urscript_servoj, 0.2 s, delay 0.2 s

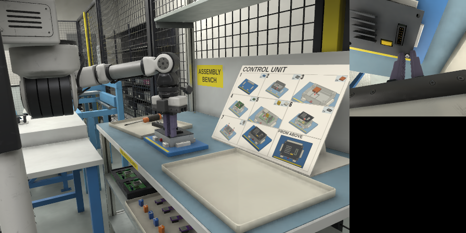R joints -70 90 82 130 85 96 108, 604 32 916, 0 0 -100, 20 -98 0, 12. Torso joints 610. Base. Camera 48 -628 1145, 64 74 -20, 75 -66 -5
servoj([-1.2170, 1.5697, 1.4239, 2.2678, 1.4787, 1.6827, 1.8894])
rq_move(226)
set_torso([0.610])
set_base([0.000, 0.000, 0.0000])

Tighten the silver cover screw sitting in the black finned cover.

servoj([-1.2223, 1.6237, 1.4476, 2.2655, 1.4531, 1.6345, 0.9073])
